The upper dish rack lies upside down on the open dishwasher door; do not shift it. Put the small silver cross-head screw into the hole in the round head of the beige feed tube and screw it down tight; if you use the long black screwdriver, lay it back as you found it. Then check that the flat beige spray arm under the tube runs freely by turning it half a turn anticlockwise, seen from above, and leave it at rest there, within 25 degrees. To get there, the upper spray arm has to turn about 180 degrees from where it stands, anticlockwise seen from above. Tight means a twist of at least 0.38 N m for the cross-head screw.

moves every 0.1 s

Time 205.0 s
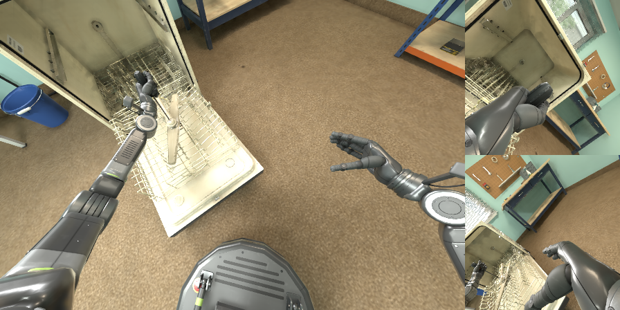C565 R561605297407524527531515594096t515488623i521606624m504606625r487607622l472604602e606598183 L414598383557494582582509444000t537424593i521460568m505462566r490464553l472467556e395594255

L502499495
L501498497
L501497498501500500500
L498496500502492500500
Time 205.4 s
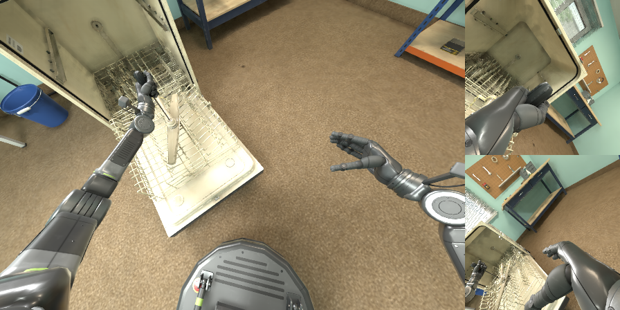C565 R561605297407524527531515594096t515488623i521606624m504606625r487607622l472604602e606598183 L414598382560494579580508440000t537424593i521460567m505462566r490464553l472467556e394592254

L495497501502485500500e521517500
L494497503501480500500e524515503
L491497503500475501500
L487498504500469501500
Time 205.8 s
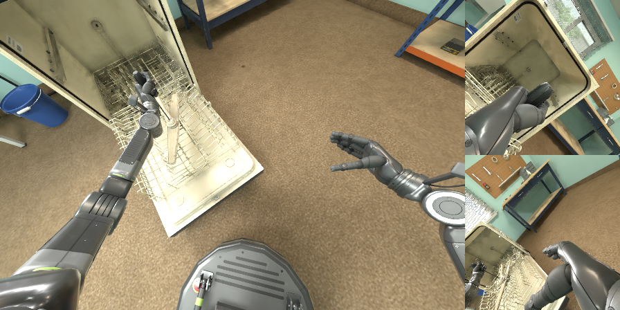C565 R561605297407524527531515594096t515488623i521606624m504606625r487607622l472604602e607598182 L410598384537494593593508463000t537424593i521460567m505463565r490464553l472467556e403599255

L484499503500464500500
L483499501500462500500
L484499498500461500500
L484498496500461500500
